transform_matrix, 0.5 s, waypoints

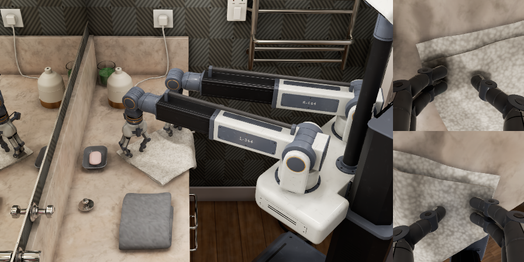R 614 189 25, 5 -2 -100, 18 -98 3, 31, tips 0 -26 146, 12 22 147, -12 23 147. L 628 382 25, 5 2 -100, -31 -95 -3, 31, tips 0 25 146, 12 -23 147, -12 -22 147. Camera -540 1280 1308, 53 -56 -63, -72 -70 1
right matrix: 0.981 0.185 0.055 0.614 0.186 -0.982 -0.021 0.189 0.050 0.031 -0.998 0.025; gripper: 0.031; thumb: 0.000 -0.026 0.146; index: 0.012 0.022 0.147; middle: -0.012 0.023 0.147
left matrix: 0.949 -0.312 0.051 0.628 -0.313 -0.950 0.019 0.382 0.042 -0.034 -0.999 0.025; gripper: 0.031; thumb: 0.000 0.025 0.146; index: 0.012 -0.023 0.147; middle: -0.012 -0.022 0.147

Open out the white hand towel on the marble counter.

right matrix: 0.976 0.161 0.150 0.645 0.168 -0.985 -0.036 0.173 0.142 0.060 -0.988 0.083; gripper: 0.030; thumb: 0.000 -0.024 0.146; index: 0.012 0.023 0.147; middle: -0.012 0.023 0.146
left matrix: 0.944 -0.326 0.051 0.663 -0.327 -0.945 0.017 0.389 0.043 -0.033 -0.999 0.080; gripper: 0.030; thumb: 0.000 0.024 0.145; middle: -0.012 -0.023 0.146
